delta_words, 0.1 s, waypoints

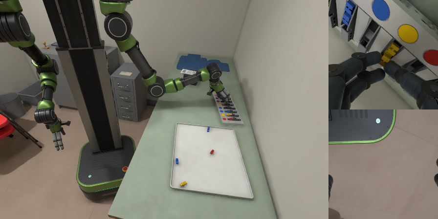R -616 824 712, 7 99 -13, 33 -15 -93, 126, tips 0 -75 146, 12 74 147, -12 74 147. L 423 611 891, 63 73 -28, -24 53 81, 0, tips 0 9 145, 12 -11 147, -12 -4 145. Base. Camera 1476, 2 62 79, 100 -3 0

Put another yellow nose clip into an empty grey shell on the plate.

R near 1 tipaway 0t500500500i500500500m500500500 L down 2 tipaway 7 ccw 4 tipleft 1t500495498i500507497m500500500 B500500500
